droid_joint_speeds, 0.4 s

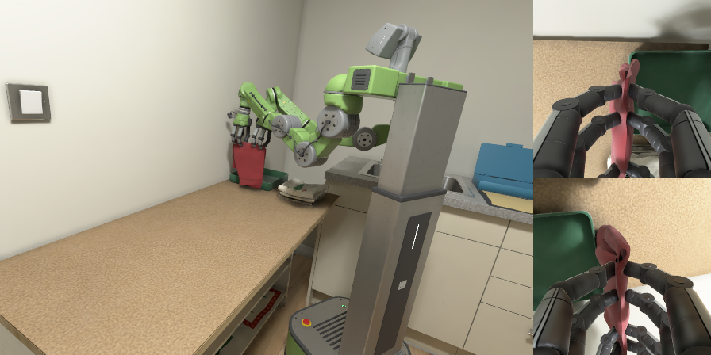R joints -40 63 13 49 125 158 39, 531 247 225, -2 25 -97, -49 84 23, 2, tips 18 -11 145, 18 7 143, -18 9 144, -18 -10 145. L joints 10 36 72 13 114 152 -135, 629 305 224, 9 5 -99, 50 -86 1, 1, tips 19 11 145, 18 -6 143, -18 -7 144, -18 11 146. Torso joints 618. Base. Camera -631 944 466, 80 -53 -28, -52 -85 10

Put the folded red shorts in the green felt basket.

[0.00, -0.02, -0.02, 0.03, 0.02, -0.03, 0.02, 1.00, 0.000, 0.000, 0.000, 0.000, 0.000, 0.000, 0.000, 0.000, 0.000, 0.000, 0.000, 0.000, 0.00, -0.03, -0.02, 0.04, 0.02, -0.02, 0.02, 1.00, 0.000, 0.000, 0.000, 0.000, 0.000, 0.000, 0.000, 0.000, 0.000, 0.000, 0.000, 0.000, 0.000, 0.000, 0.000, 0.000]
